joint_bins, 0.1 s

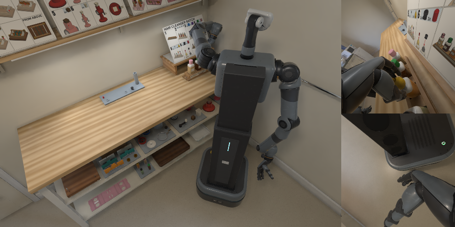R joints -22 21 -50 47 29 -41 -19, -119 -299 467, -80 -39 -46, 23 52 -82, 96, tips 17 -13 122, 29 106 123, 6 107 125, -18 107 121. L joints 92 48 -112 47 -69 108 -21, 588 317 1013, 0 0 -100, 87 -50 0, 42, tips 17 -18 124, 26 -76 125, 6 -76 125, -13 -40 67. Torso joints 704. Base. Camera -986 27 1896, 65 28 -70, 32 -94 -8

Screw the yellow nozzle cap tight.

128 128 128 128 128 128 128 255 128 128 128 128 128 128 128 128 128 128 128 128 120 126 134 112 144 134 156 111 128 128 128 128 128 128 128 128 128 128 128 128 128 128 128 128
